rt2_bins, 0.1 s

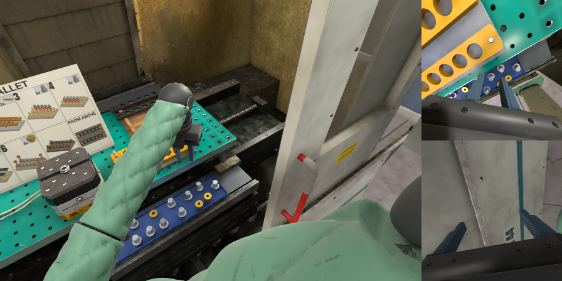R 240 -275 724, 81 8 -58, -57 -10 -81, 110. L 641 207 1000, 1 0 -100, -65 -76 0, 32. Base. Camera 135 370 1568, 64 -32 -70, -49 -87 -4

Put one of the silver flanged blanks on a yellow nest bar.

0 128 128 128 128 128 128 0 122 120 119 128 128 153 181 128 128 128
